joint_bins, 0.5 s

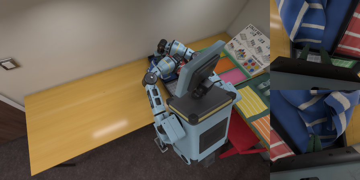R joints 130 9 -103 44 -76 87 -131, 681 -124 850, -1 0 -100, 26 97 0, 2. L joints 134 -6 -93 77 -79 89 78, 470 -113 889, 0 0 -100, -9 -100 0, 36. Torso joints 307. Base. Camera 13 561 1943, 39 -26 -89, -48 -87 4

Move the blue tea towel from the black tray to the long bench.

125 112 131 85 127 135 70 4 121 124 122 117 122 123 121 84 128 128 128 128
